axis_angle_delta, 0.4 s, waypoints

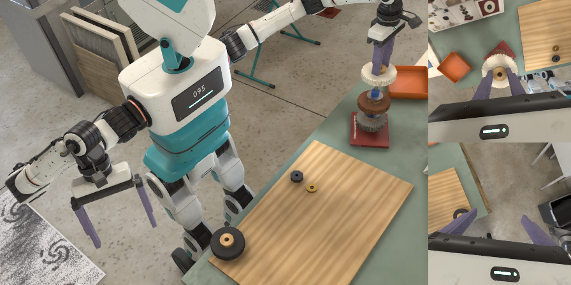R 367 -443 340, 31 -14 -94, -42 -91 0, 128. L 477 477 296, 0 0 -100, 0 -100 0, 40. Camera 982 -548 1166, -57 39 -72, 68 72 -15

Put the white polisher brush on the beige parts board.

right position: 0.0 0.0 0.0
left position: 0.0 -0.1 3.5; rotation: 0.97 -0.01 0.25 0.1; gripper: 3.2
